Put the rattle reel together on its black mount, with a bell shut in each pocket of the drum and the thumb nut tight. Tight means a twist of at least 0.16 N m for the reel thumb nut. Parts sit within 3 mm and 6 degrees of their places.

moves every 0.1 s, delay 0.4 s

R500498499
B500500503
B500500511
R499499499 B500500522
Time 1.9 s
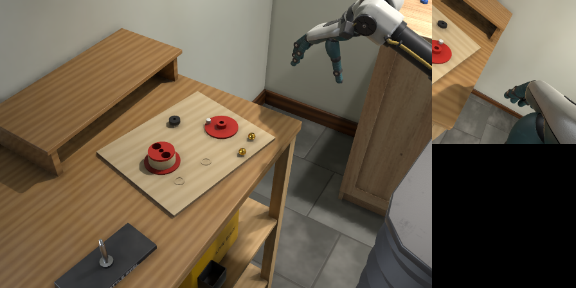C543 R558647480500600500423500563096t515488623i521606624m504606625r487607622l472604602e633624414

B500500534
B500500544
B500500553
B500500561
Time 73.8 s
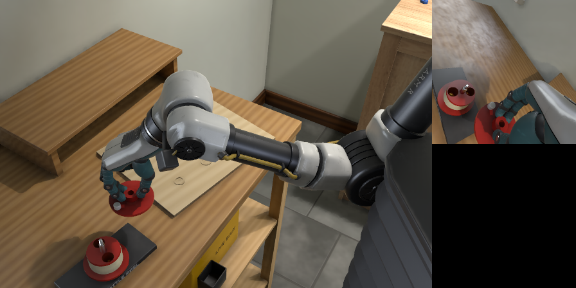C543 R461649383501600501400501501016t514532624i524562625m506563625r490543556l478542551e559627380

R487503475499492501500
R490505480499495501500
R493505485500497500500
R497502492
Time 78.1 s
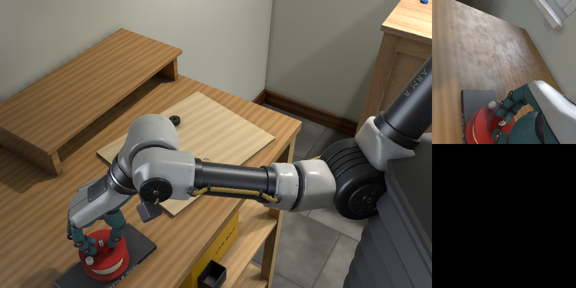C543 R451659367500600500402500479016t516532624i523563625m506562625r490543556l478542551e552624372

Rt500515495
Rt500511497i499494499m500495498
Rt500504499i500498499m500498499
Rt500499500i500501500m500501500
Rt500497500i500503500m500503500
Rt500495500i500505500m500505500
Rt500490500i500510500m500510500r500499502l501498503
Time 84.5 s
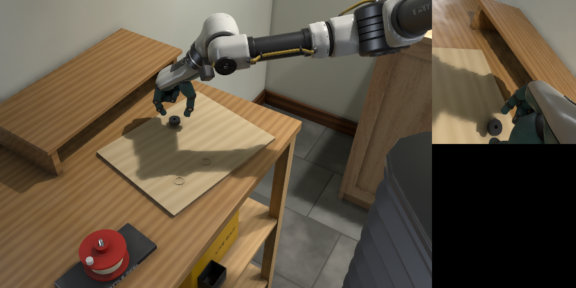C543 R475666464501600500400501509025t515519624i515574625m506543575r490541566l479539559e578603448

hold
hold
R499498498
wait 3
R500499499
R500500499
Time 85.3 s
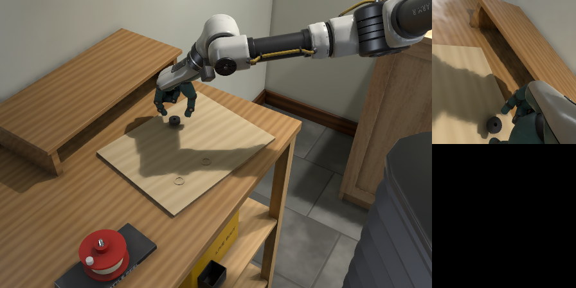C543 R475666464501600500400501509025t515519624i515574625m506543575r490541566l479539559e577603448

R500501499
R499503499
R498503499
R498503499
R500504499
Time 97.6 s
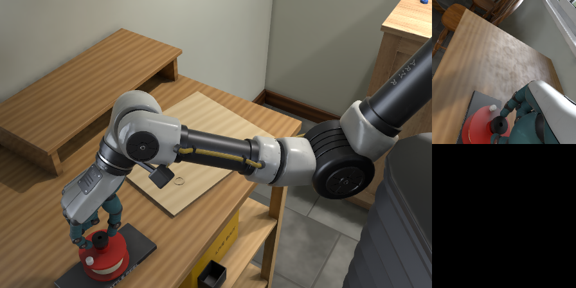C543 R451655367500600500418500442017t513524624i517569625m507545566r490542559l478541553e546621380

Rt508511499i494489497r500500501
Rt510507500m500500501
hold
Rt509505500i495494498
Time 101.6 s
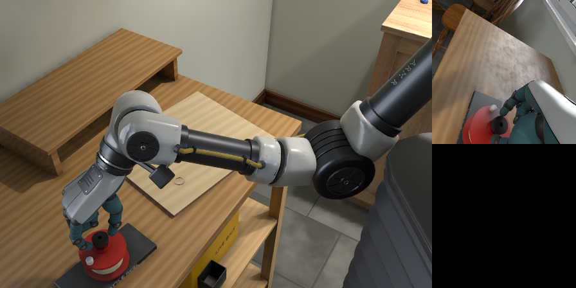C543 R451655367500600500418500442017t508525625i522568625m507544570r490542562l479541556e546621380

Rt510507500i495492498
Rt509505500
Rt510504500i495494498
Rt510505498i494494497
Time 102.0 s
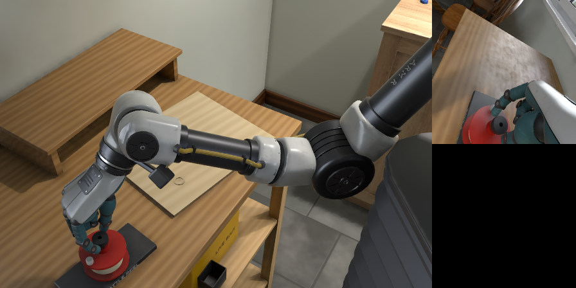C543 R451655367500600500418500442002t500535625i530559624m507544570r490542562l479541556e546621380

Rt511505498i493494497
Rt511506498i492494497
Rt512507498i493493497
Rt511509497i494492497
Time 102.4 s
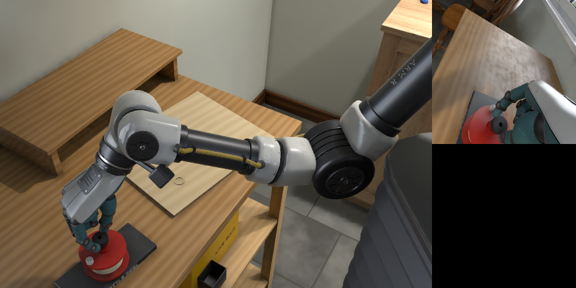C543 R451655367500600500418500442004t503533625i528560625m507544570r490542562l479541556e546621380

Rt509510497
Rt505500500i497501500
Rt503497500i499503500
Rt502496500i499505500
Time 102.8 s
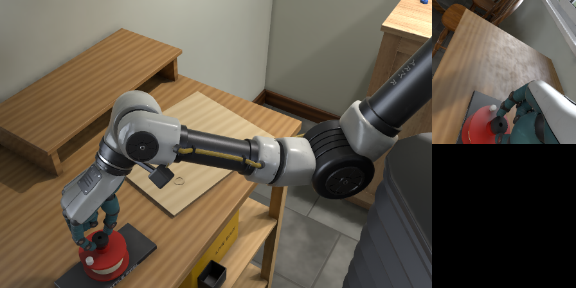C543 R451655367500600500419500442010t511529625i519564625m507544570r490542562l479541556e546621380

Rt498497500i502504500
Rt491499500i508501500
Rt485504500i514496500
Rt484508500i515492500
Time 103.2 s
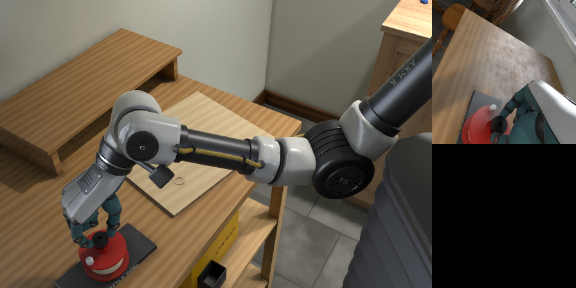C543 R451655367500600500418500442014t516526625i515567625m507544570r490542562l479541556e546621380

Rt491509499i509492499
Rt500510499i501491498
Rt507511499i495490498
Rt508509499i494490498
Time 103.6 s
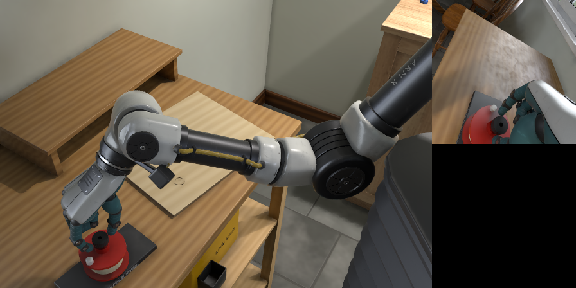C543 R451655367500600500418500442016t508525625i523568625m507544570r490542562l479541556e546621380

Rt509505500i495493499
Ri495494498
Rt510505499i494495497
Rt510505499i493495497
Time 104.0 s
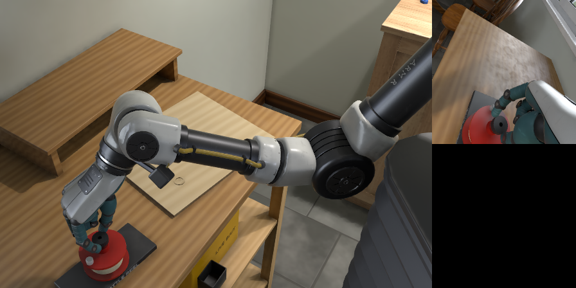C543 R451655367500600500418500442001t501535624i530558624m507544570r490542562l479541556e546621380

Rt511506498i492494497
Rt512507497i493493497
Rt511508497i494492497
Rt510510497i496491497
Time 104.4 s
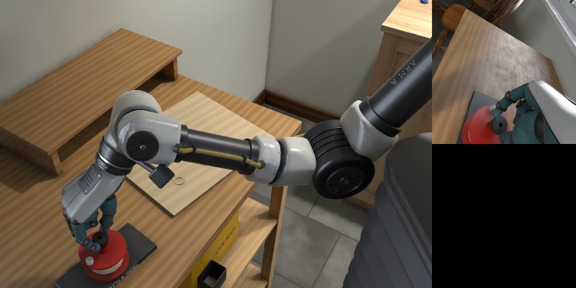C543 R451655367500600500419500442005t504532625i527561625m507544570r490542562l479541556e546621380

hold
Rt503499500i498502500
Rt502496500i499505500
Rt500496500
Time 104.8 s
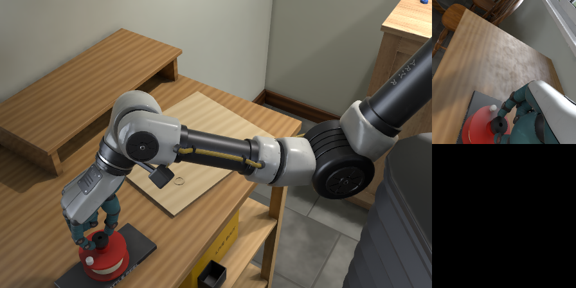C543 R451655367500600500419500442011t512528625i518564625m507544570r490542562l479541556e546621380

Rt494498500i506503500
Rt486502500i512498500
Rt483506500i515494500
Rt488508500i512492500
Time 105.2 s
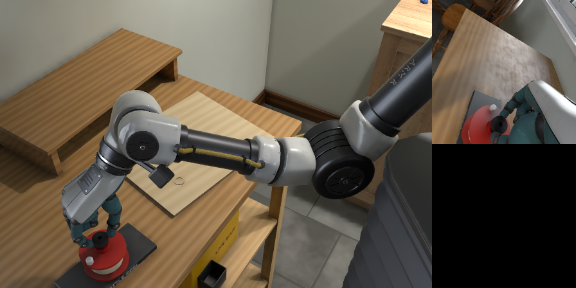C543 R451655367500600500418500442015t516526625i515567625m507544570r490542562l479541556e546621380

Rt496509499i504492499
Rt504511499i497490498
Rt508511499i493489497
Rt509506500i495493498
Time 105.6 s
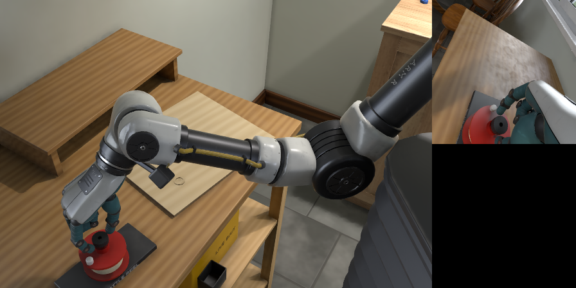C543 R451655367500600500418500442012t501527625i528565625m507544570r490542562l479541556e546621380

Rt509505500i495494498
Rt510505499i495494498
Rt510505499i494494498
Rt511506498i494494497
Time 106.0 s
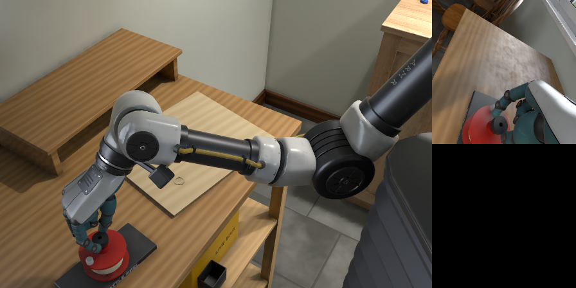C543 R451655367500600500418500442001t500535624i529559625m507544570r490542562l479541556e546621380

Rt511506498i493494497
Rt511508497i493493497
Rt511509497i494492497
Rt509510497
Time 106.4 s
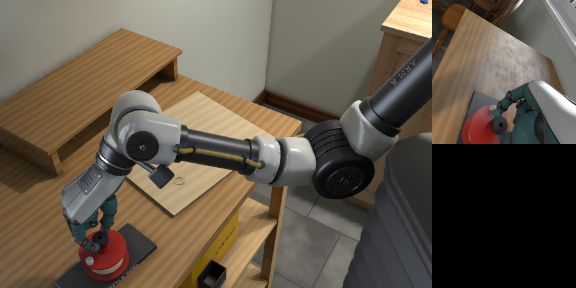C543 R451655367500600500419500442006t505532625i525561625m507544570r490542562l479541556e546621380

Rt504499500i498501500
Rt502496500i499504500
Rt501496500i499505500
R501499499t497497500i503503500
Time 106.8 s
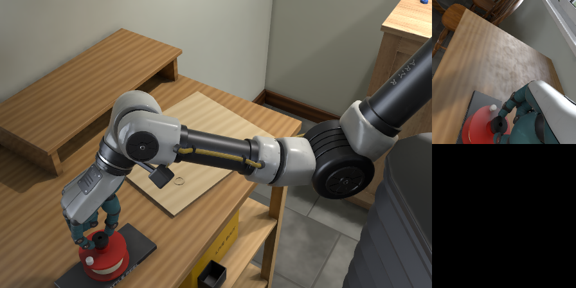C543 R451655367500600500419500442011t513528625i516564625m507544570r490542562l479541556e546621380

Rt490500500i510500500
Rt484505500i515495500
Rt484508500i514493500
Rt492509500i507492500
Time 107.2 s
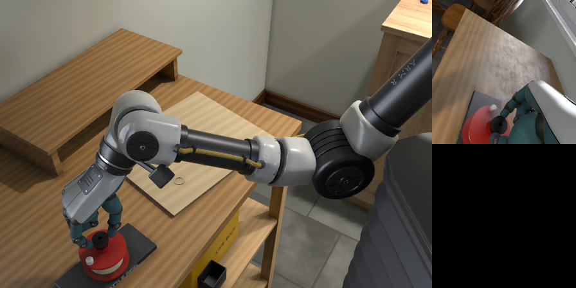C543 R451655367500600500418500442017t516525625i515568625m507544570r490542562l479541556e546621380

Rt501510499i499491498
Rt508511499i494489498
Rt510507500
Rt509505500i495493498
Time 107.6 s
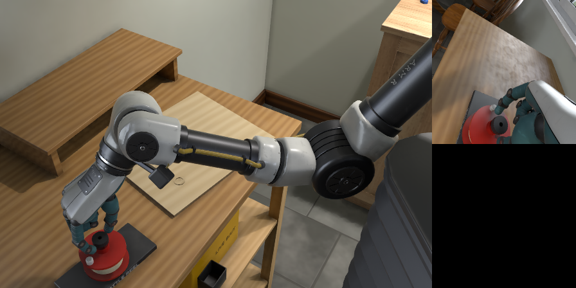C543 R451655367500600500418500442010t499529625i531564625m507544570r490542562l479541556e546621380

Ri495494497
Rt509505499i494494497
Rt510505498i493494497
Rt512506497i493494497
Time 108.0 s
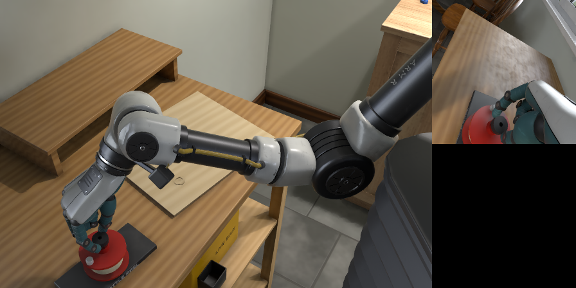C543 R451655367500600500418500442002t501535625i529559625m507544570r490542562l479541556e546621380

Rt512507497i493493497
Rt511509497i494492497
Rt509510497
Rt505500500i497501500
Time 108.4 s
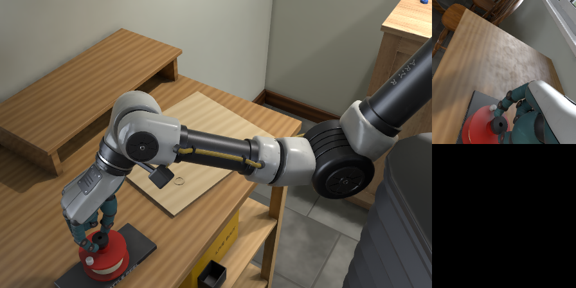C543 R451655367500600500419500442006t505532625i525562625m507544570r490542562l479541556e546621380

Rt503498500i499503500
Rt502496500i499505500
Rt499496500i501504500
Rt492498500i507501500
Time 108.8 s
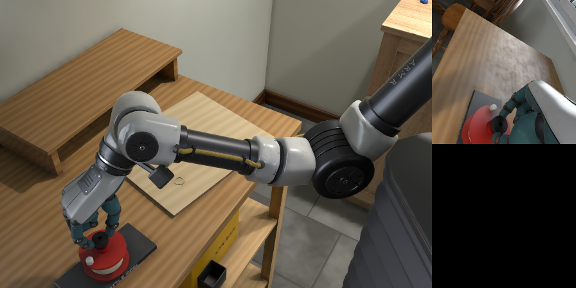C543 R451655367500600500419500442011t514528625i516565625m507544570r490542562l479541556e546621380

Rt485503500i513497500
Rt483507500i515493500
Rt489509500i510492500
Rt498510499i502491499
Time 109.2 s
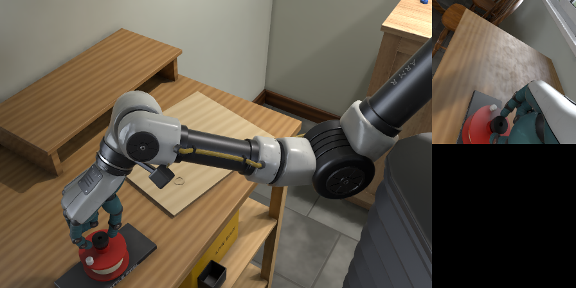C543 R451655367500600500418500442018t516524625i515569625m507544570r490542562l479541556e546621380

Rt506511499i496490498
Rt509511499i494490497
Rt509505500i495493498
Rt509504500
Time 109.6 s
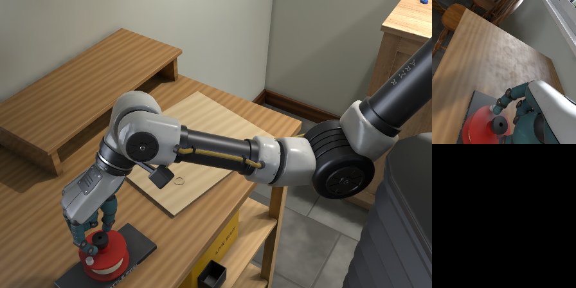C543 R451655367500600500418500442008t498530625i531562625m507544570r490542562l479541556e546621380

Rt510504499i495494497
Rt510505498i493494497
Rt511505498i492494497
Rt512506498i493493497
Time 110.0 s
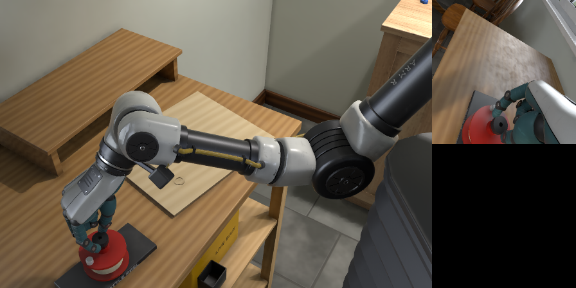C543 R451655367500600500418500442002t501535625i529560625m507544570r490542562l479541556e546621380

Rt511508498i494492497
Rt510509497i495491497
Rt508510497
Rt504499500i498502500
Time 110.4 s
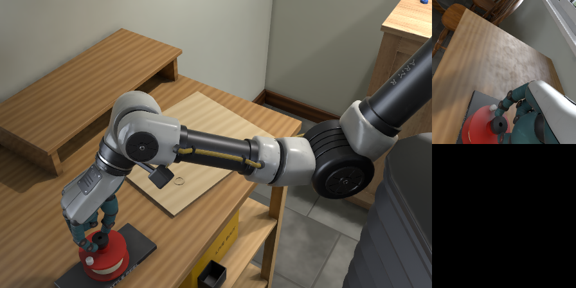C543 R451655367500600500419500442007t506531624i523563625m507544570r490542562l479541556e546621380

Rt502496500i499505500
Rt501496500
Rt495497500i504503500
Rt488501500i511499500
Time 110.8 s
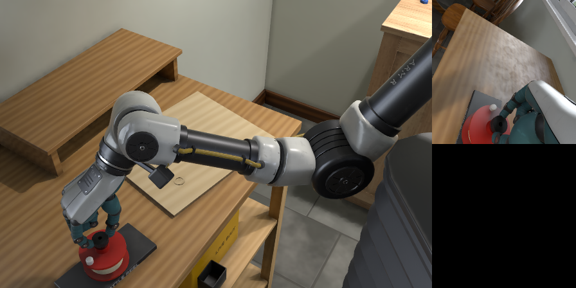C543 R451655367500600500418500442011t515528625i515564625m507544570r490542562l479541556e546621380

Rt484506500i516494500
Rt486508500i514492500
Rt494509499i505492499
Rt503510499i498491498
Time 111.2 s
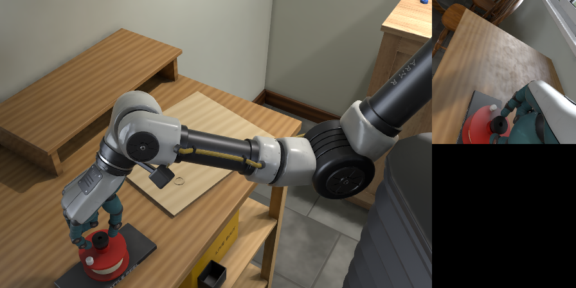C543 R451655367500600500418500442018t513524625i517569625m507544570r490542562l479541556e546621380

Rt508511499i493489498
Rt509506500i494492498
Ri495493498
Rt509505499i495494497
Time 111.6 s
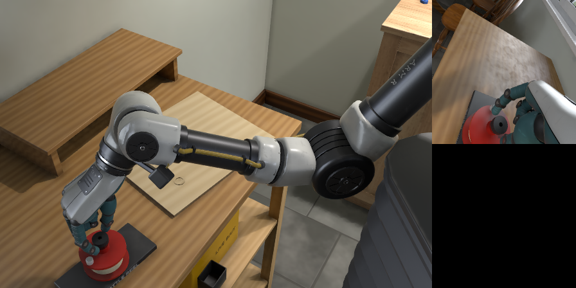C543 R451655367500600500418500442005t498533625i531561624m507544570r490542562l479541556e546621380

Rt510505499i495494497
Rt511505498i494494497
Rt511506498i494493497
Rt511507498i493493497
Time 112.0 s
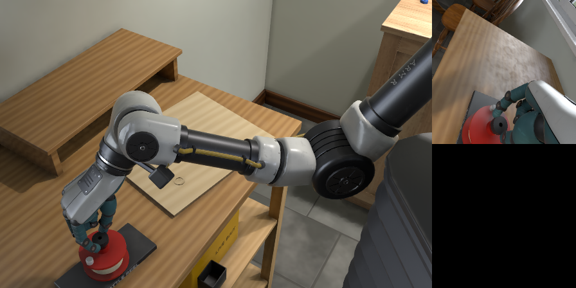C543 R451655367500600500418500442003t502534625i528560625m507544570r490542562l479541556e546621380

Rt510508497i494492497
Rt509509497i495491497
Rt504500500i497501500
Rt502497500i499503500
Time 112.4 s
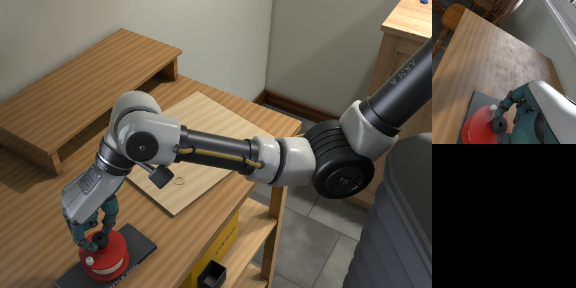C543 R451655367500600500419500442009t508530625i522563625m507544570r490542562l479541556e546621380

Rt501496500i500505500
Rt498497500i503504500
Rt491500500i508501500
Rt486504500i514496500
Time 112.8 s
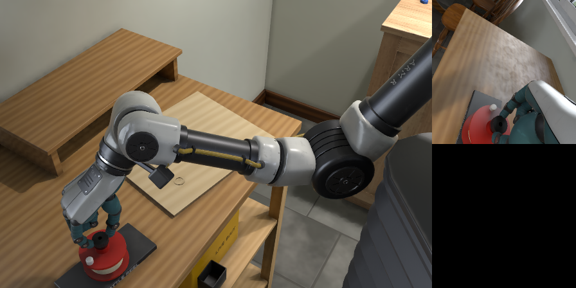C543 R451655367500600500419500442012t514528624i515565625m507544570r490542562l479541556e546621380

Rt485508500i514492500
Rt491508500i508492500
Rt500509500i500491499
Rt507511499i494490498
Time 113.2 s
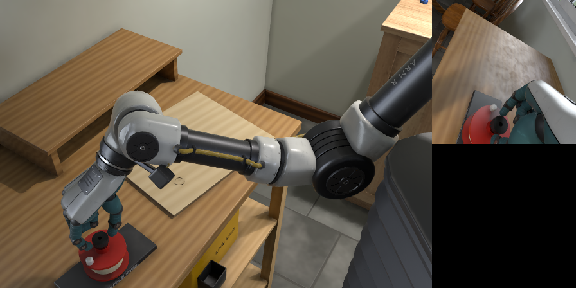C543 R451655367500600500418500442017t510525625i521569625m507544570r490542562l479541556e546621380

Rt509510499i494490497
Rt508505500i495493498
Rt508505500
Rt508505500
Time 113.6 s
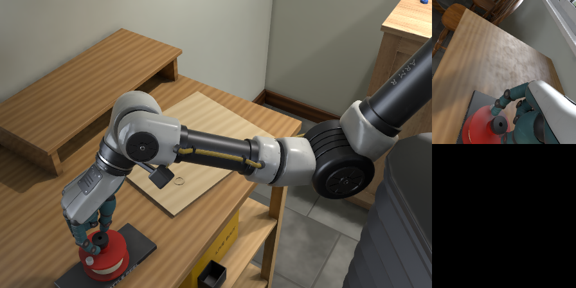C543 R451655367500600500418500442003t499534625i531559625m507544570r490542562l479541556e546621380

Rt508505499i496493497
Rt508506499
Rt508506499i496493497
hold
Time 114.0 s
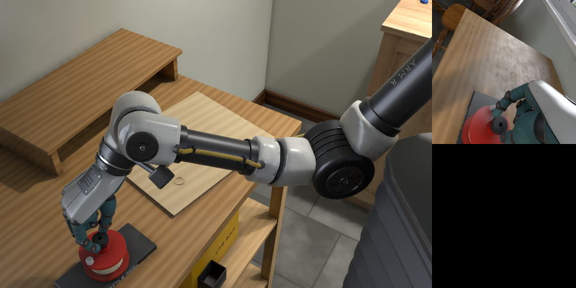C543 R451655367500600500419500442003t502534625i528560625m507544570r490542562l479541556e546621380

hold
Rt507507499i497493498
Rt503506499i498494498
Rt500500499i501500499
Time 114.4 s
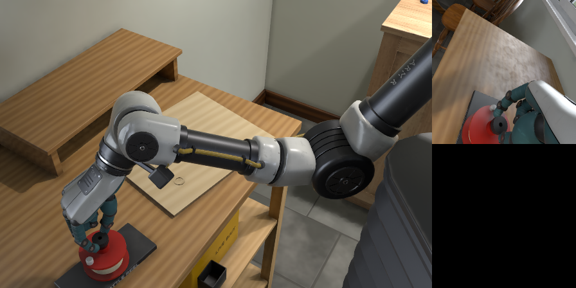C543 R451655367500600500419500442005t504533625i527561625m507544570r490542562l479541556e546621380

Rt497496500i503503500
Rt498495500i501504500
Rt503494500i497505500
Rt508495500i491505500
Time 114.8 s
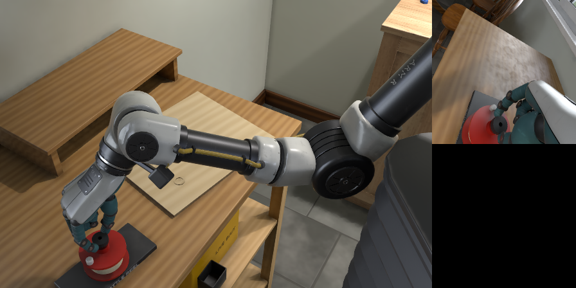C543 R451655367500600500419500442006t504532625i526562625m507544570r490542562l479541556e546621380

Rt512496500i489504500
Rt499500500i501500500
Rt501500500i498500500m500499502r500499501l500500501
Rt504499500i497501501m500499504r500498504l500498503
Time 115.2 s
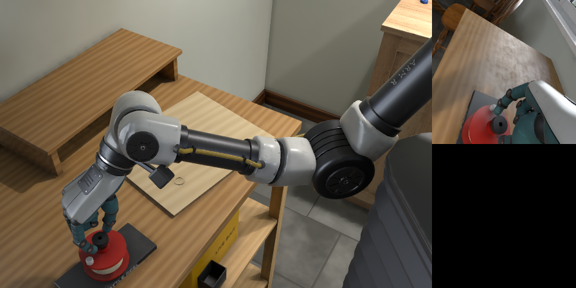C543 R451655367500600500418500442013t504527625i526566625m507544570r490542562l479541556e546621380

hold
Rt505508500i496498500
Rt501507500i498494500
hold
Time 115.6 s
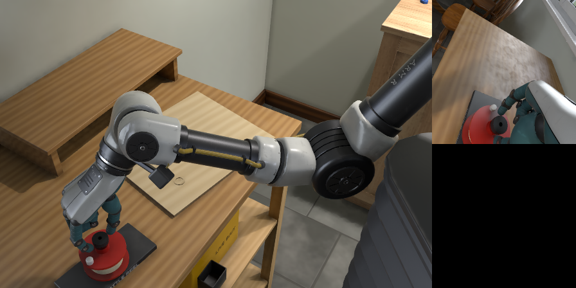C543 R451655367500600500418500442016t509525625i521569625m507544571r490541563l478541557e546621380

Rt500501499i500494500
Rt500506499i500496499
Rt501510497i501492497m500500498r500501498l501500499
Rt501513497i501491497m500500497r500500497l501500497
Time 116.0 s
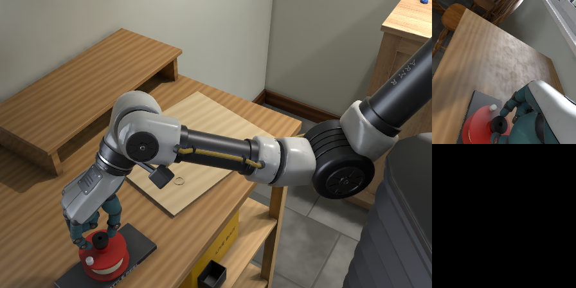C543 R451655367500600500418500442012t515528625i515567626m507543574r490540566l478539559e546621380

hold
Rm500500497r500500497
Rm500500497r500500497l501501497
Rm500500497
Rm500500497r500500497
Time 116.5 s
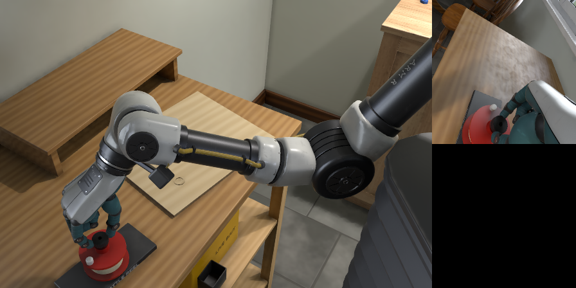C543 R451655367500600500418500442011t515528625i515565625m507544571r490540564l479539557e546621380

Rm500500497r500501497l500500498
hold
Rm500500497r500501497l500500498
hold
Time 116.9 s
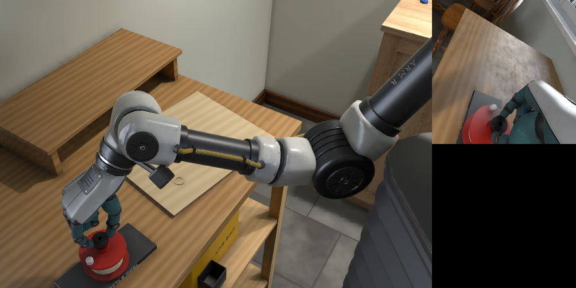C543 R451655367500600500418500442011t515528625i515565625m507544568r490540561l479540554e546621380

hold
Rm500501498r500501499l500501499
hold
hold
Rr499501499l500501500
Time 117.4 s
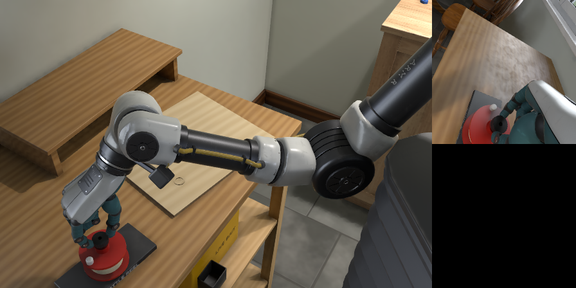C543 R451655367500600500418500442011t515528625i515565625m507544563r490541557l479540551e546621380

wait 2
Rt501505499i501495499m500500501r500499501l500499501
Rt500496500i500504500m500500502r501499502
Rt498495500i501505500m500500503r501499503l501499502
Rt493497500i506503500m500500503l501500502
Rt487502500i512498500r500500502l501500502
Rt485507500i515494500m500500502r500500502l500500502
Rt489509500i511492500
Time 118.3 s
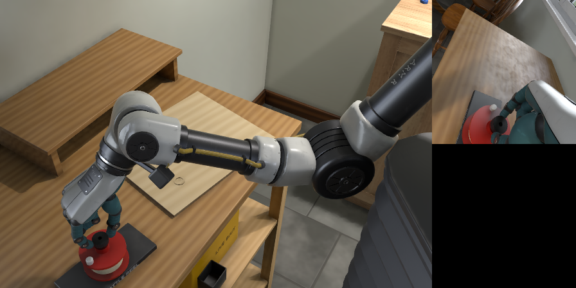C543 R451655367500600500418500442016t514525625i515568625m507545564r490541558l478541552e546621380

Rt497509499i503492499m500500502
Rt505511499i496490498r500500501
Rt509511499i494489497l501500501
Rt509505500i495493498
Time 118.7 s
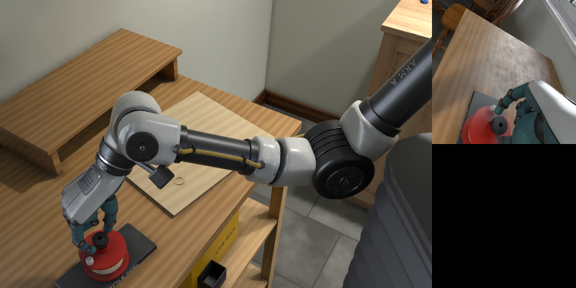C543 R451655367500600500418500442010t498529625i531564626m507545567r491541560l478540555e546621380

Rr500500501
Rt509504500i495494498
Rt510505499i494494498m500500501
Rt511505499i493495498
Rt511506498i493494497
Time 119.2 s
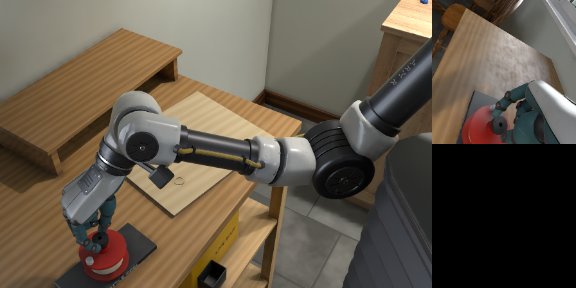C543 R451655367500600500418500442002t501535625i528559625m507545568r491541561l479540556e546621380

Rt512507498i494493497
Rt511508497i495492497
hold
Rt504499500i497501500
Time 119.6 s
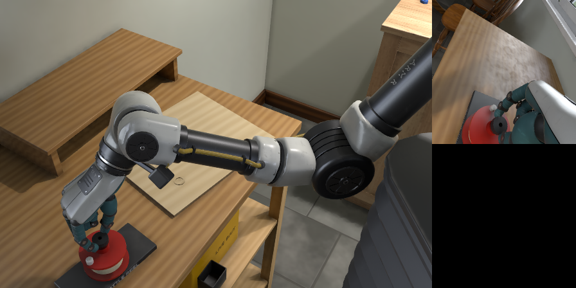C543 R451655367500600500419500442007t505531625i523563626m507545569r491541562l479540556e546621380

Rt503496500i499504500
Rt502495500i500505500
Rt497497500i504503500
Rt490501500i510500500
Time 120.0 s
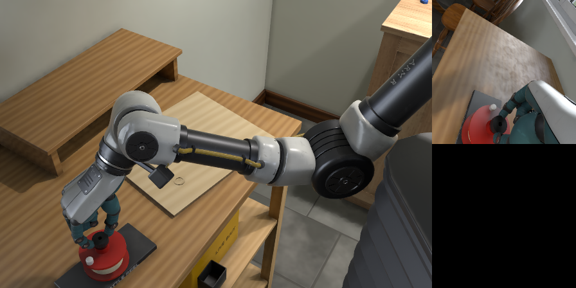C543 R451655367500600500418500442011t513529625i516565625m507545569r491541562l479540556e546621380

Rt485505500i514495500
Rt486508500i513493500l500499501
Rt493509500i506492500
Rt502510500i499491499
